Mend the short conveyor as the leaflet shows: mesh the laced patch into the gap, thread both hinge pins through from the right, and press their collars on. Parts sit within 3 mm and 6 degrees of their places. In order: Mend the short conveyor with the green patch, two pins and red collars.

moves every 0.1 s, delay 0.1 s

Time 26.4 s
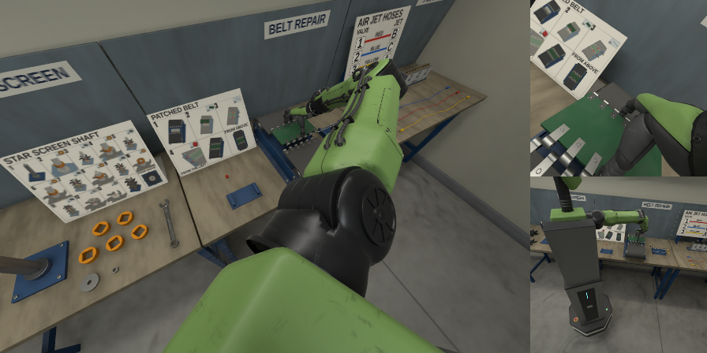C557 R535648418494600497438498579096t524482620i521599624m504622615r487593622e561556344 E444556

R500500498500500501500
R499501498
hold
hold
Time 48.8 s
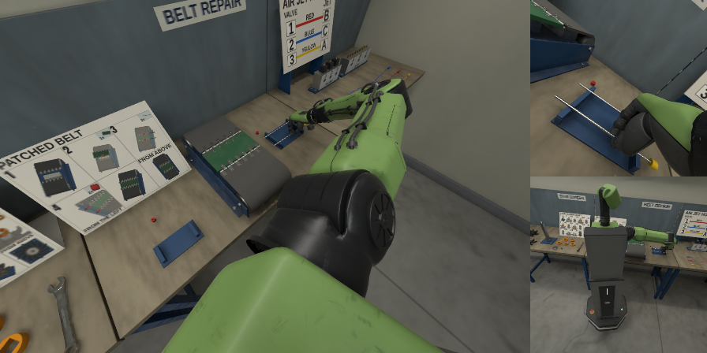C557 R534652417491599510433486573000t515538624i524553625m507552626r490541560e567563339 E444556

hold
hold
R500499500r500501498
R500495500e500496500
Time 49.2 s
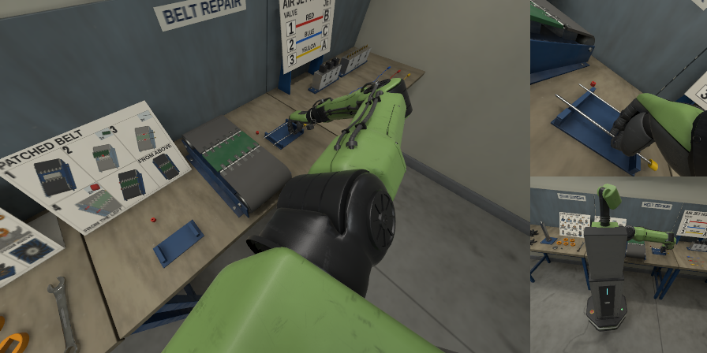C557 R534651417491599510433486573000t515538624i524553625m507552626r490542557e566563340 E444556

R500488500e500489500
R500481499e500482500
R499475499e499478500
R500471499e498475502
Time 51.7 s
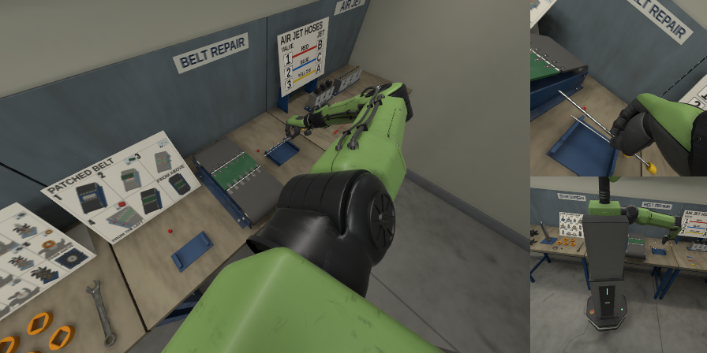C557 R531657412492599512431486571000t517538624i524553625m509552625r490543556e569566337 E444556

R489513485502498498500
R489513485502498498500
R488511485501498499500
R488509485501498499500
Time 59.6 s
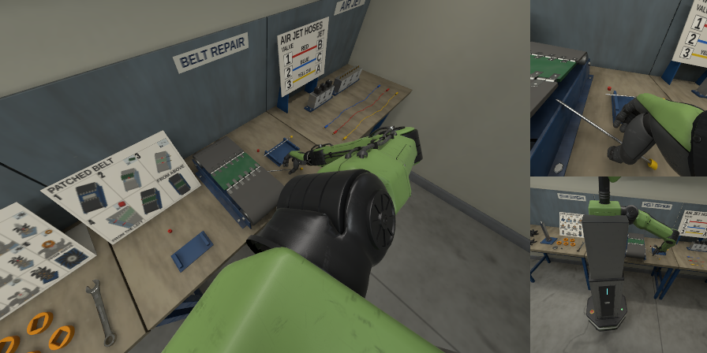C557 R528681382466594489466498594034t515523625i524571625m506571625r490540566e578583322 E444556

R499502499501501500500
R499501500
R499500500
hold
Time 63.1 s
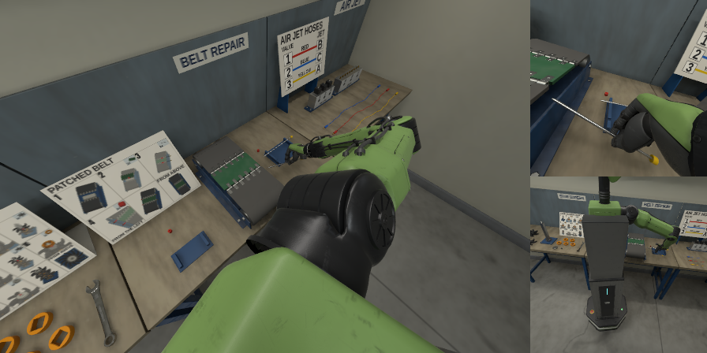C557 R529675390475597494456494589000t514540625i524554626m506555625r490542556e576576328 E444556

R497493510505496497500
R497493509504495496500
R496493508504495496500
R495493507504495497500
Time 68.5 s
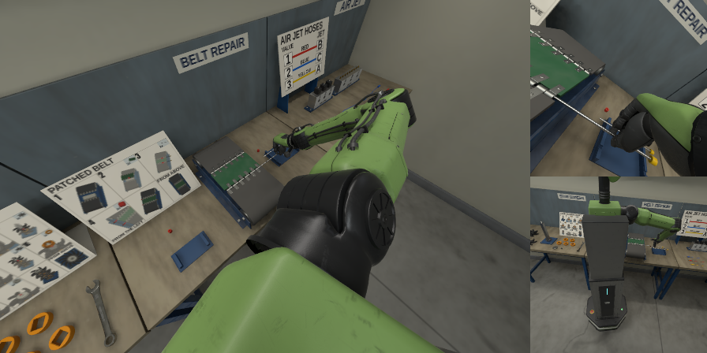C557 R517665396499599512438490578000t515540625i525553626m506555625r490543555e570566336 E444556

hold
R499500499
R498500498
R497500497
R496500497
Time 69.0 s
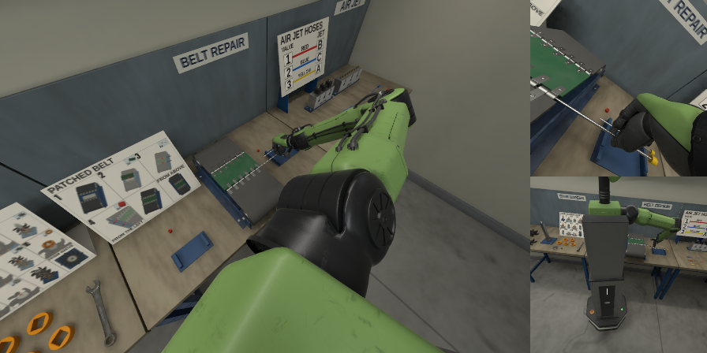C557 R516665395499599512438490578000t515540625i525553626m506555625r490543555e570566336 E444556

R496500497
R497500497
R497499497500500501500
R498500497
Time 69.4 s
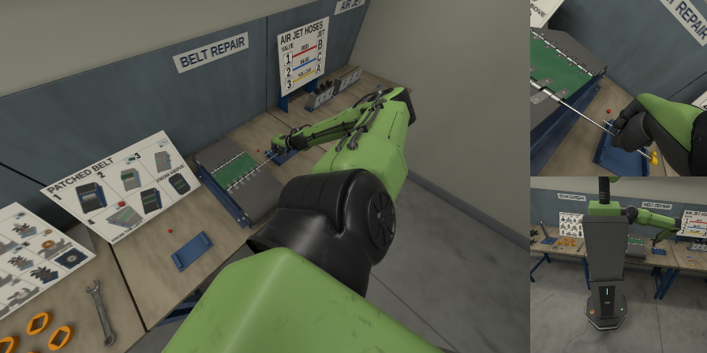C557 R515665394499599512438490578000t515540625i525553626m506555625r490543555e569566337 E444556

R499500498
hold
hold
R497499498
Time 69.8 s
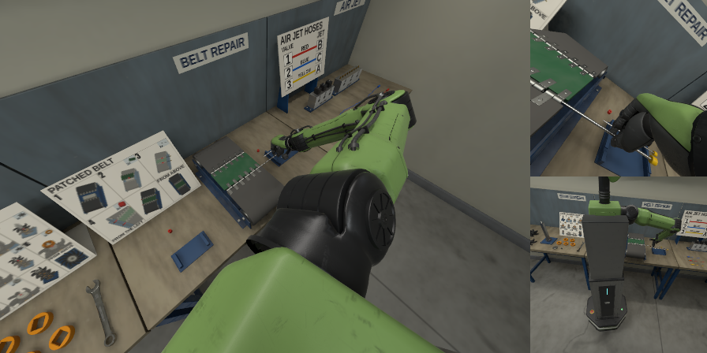C557 R515665393498599512438490578000t515540625i525553626m506555625r490543555e570567336 E444556

R495499496
R495499496501500500500
R495500496
R494500495
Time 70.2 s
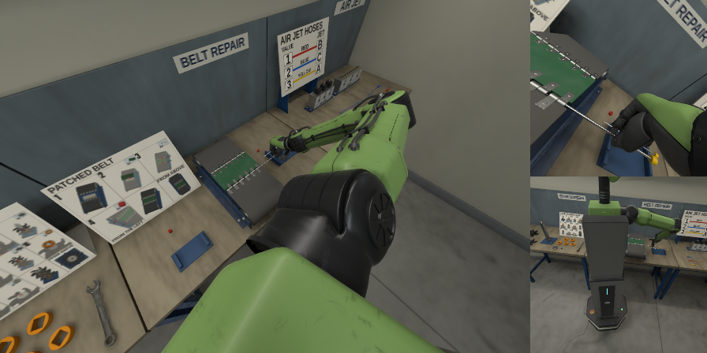C557 R513665392498599513438489578000t515540625i525553626m506555625r490543555e570567336 E444556

R494499495500500501500
R494499496
R495499496501500501500
hold
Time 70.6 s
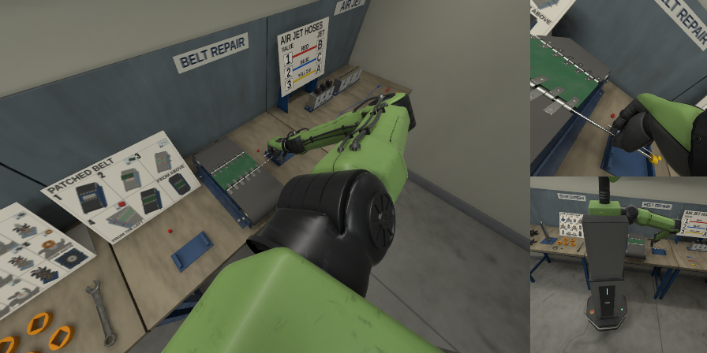C557 R510665390497599513438488578000t515540625i525553626m506555625r490543555e571569335 E444556

R499499499
hold
hold
R498501498
R497501496
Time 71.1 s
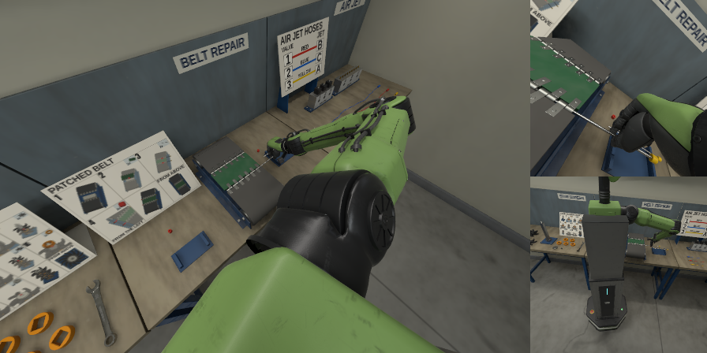C557 R510665390497599514438487578000t515540625i525553626m506555625r490543555e571570335 E444556

R496500494
R495499494
R495500495501500501500
R495500495
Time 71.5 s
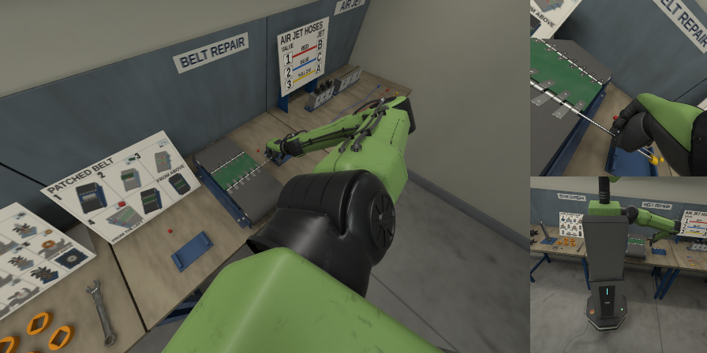C557 R508665387497599514438487578000t515540625i525553626m506555625r490543555e572571334 E444556

R495500494
R494500494
R494500494501500501500t502517494i497492497m500493497
R495500494
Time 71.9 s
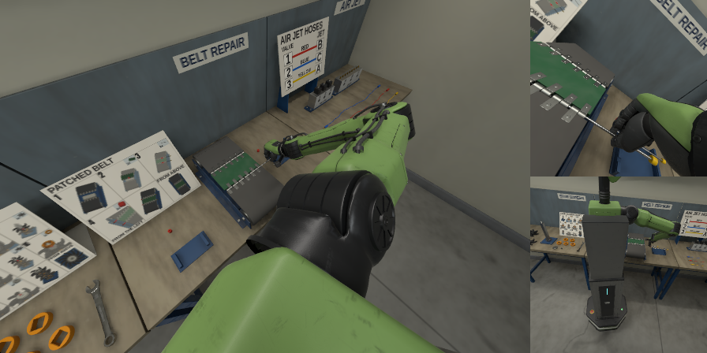C557 R506665385496599515438486577000t515540625i525553626m506555625r490543555e572573332 E444556

R495500494
R494500494501500501500
R494500494
R495500494
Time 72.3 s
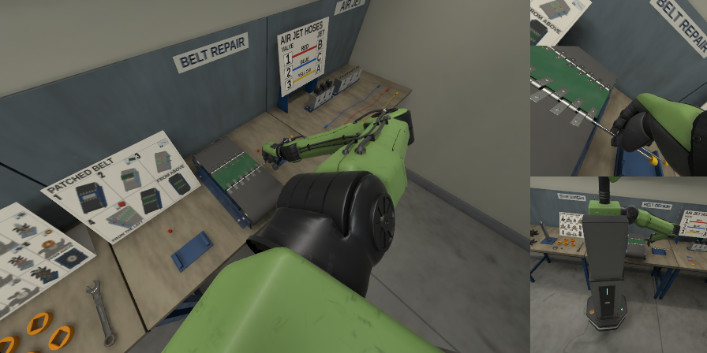C557 R504665383495599516438485577000t515540625i524554626m507556625r490543555e573575331 E444556

R495500494
R494500494501500501500
R494500495
R495500495
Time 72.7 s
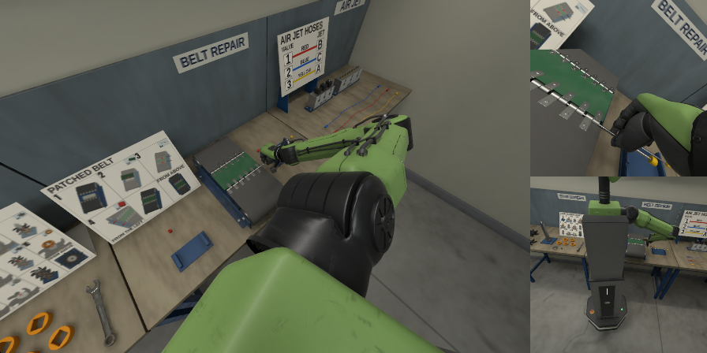C557 R501665381494598517439483577000t515540625i524554626m507556625r490543555e574578329 E444556

R496500495
R496500496
hold
R499500499500500500500
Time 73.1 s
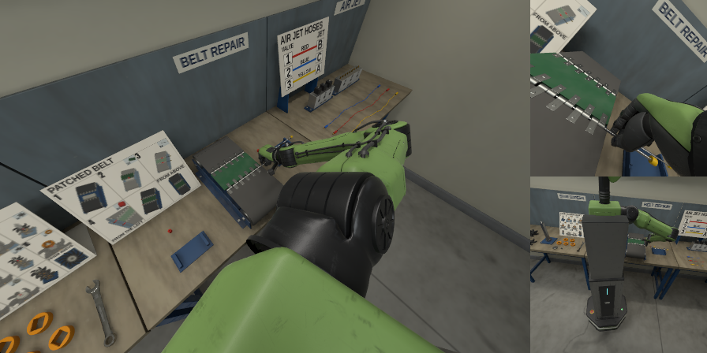C557 R499665379494598517439483577000t515541625i524554626m507556625r490543555e574581327 E444556

hold
hold
Rt501508497i499496498m499496498
Rt499500500i500499500m500499500
Rt500499500i500501500m500501500
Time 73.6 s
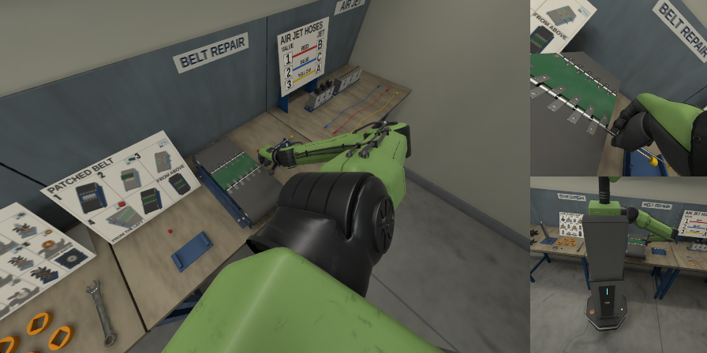C557 R499665379494598517439482577001t514540625i524555626m507556625r490543555e574581327 E444556

Rt500498500i500503500m500503500
Rt501497500i500504500m500504500
Rt501491500i500508500m500507500r500499502
Rt500485500i499514500m500514500r500499505
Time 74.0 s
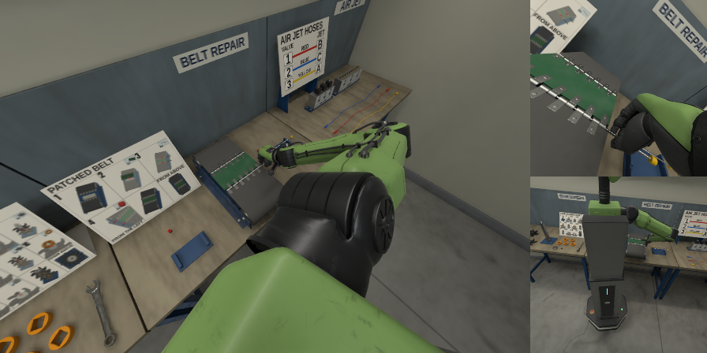C557 R499665379494598517439482577010t515535625i524560626m507561626r490543556e574581327 E444556

Rm500509500r500499505
Ri500506500r500499505
Rr500499505
Rr500499504
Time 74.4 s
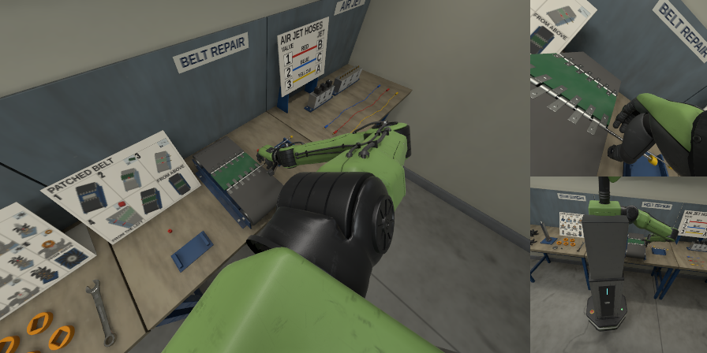C557 R499665379494598517439482577032t514523625i524570626m507570626r490541562e574581327 E444556

Rr500499503
hold
hold
R501499502500499500500
R503497505500496499500
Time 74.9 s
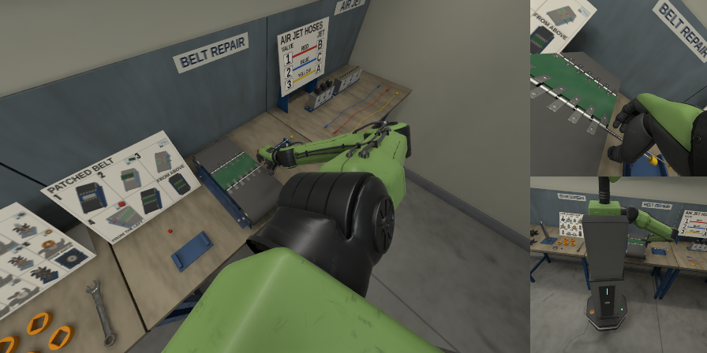C557 R499665379494598517439482577033t514523625i524570626m507570626r490540566e574580328 E444556

R507496508499495498500
R511497512496495499500
R513499514493496501500
R514500515492498504500
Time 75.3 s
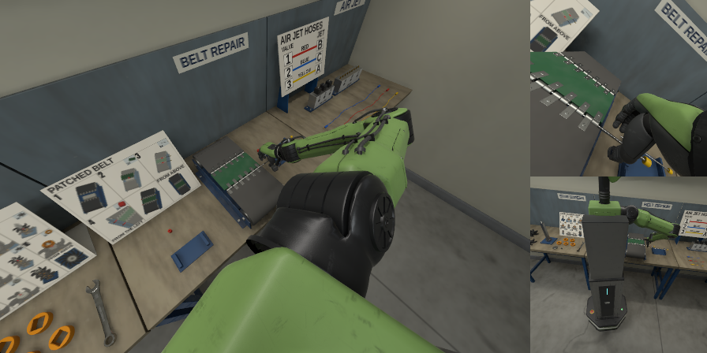C557 R502664382494599514434485573033t514523625i524570626m507570626r490540566e572573333 E444556

R514501515493500505500
R516501515494500506500
R517500514495499506500
R518500514497498506500
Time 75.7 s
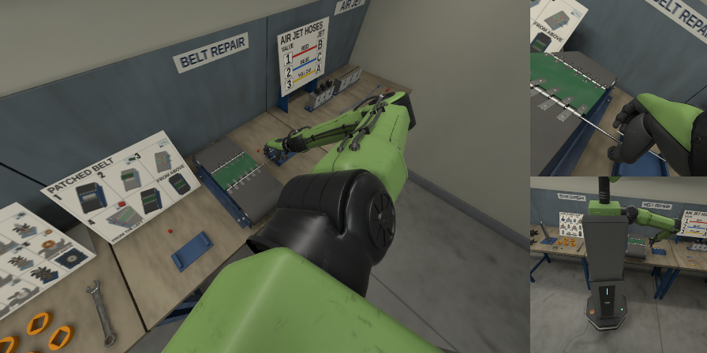C557 R508665388487599504433489574033t514523625i524570626m507570626r490540566e570568336 E444556

R517500514499498507500
R515501513500499509500
R513502511501500511500
R513502509501500511500
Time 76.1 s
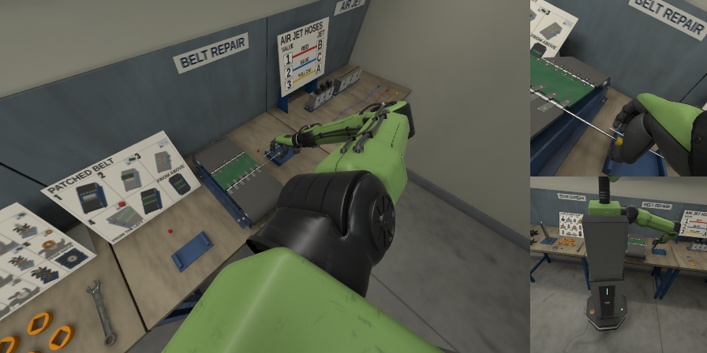C557 R516665395474597500433482572033t514523625i524570626m507570626r490540566e573576331 E444556

R512502508503499510500
R509501508504499510500
R507501506504499510500
R506501505504499508500
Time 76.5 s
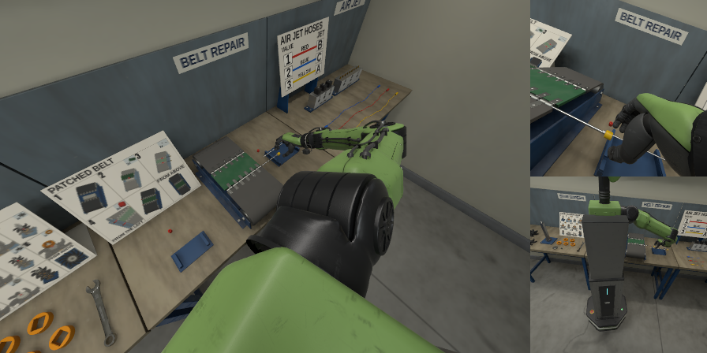C557 R520665398459591504436468570033t514523625i524570626m507570626r490540566e572585327 E444556

R505501504503500505500
R504501503502500503500
R502500502
hold
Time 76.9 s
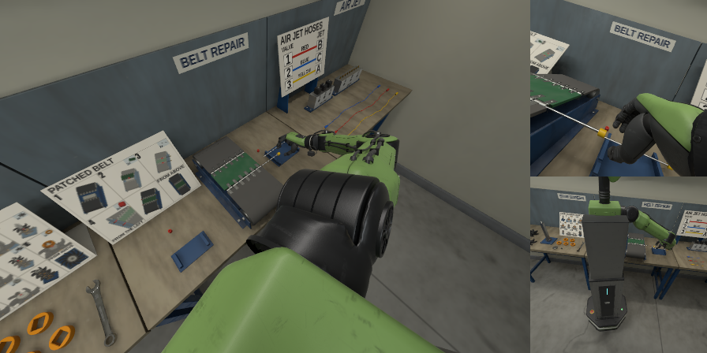C557 R522666400452588507438461568033t514523625i524570626m507570626r490540566e571589326 E444556

R500500501500500500500
hold
hold
R503502499t501507500i500493500m500494500
R505503498501500501500
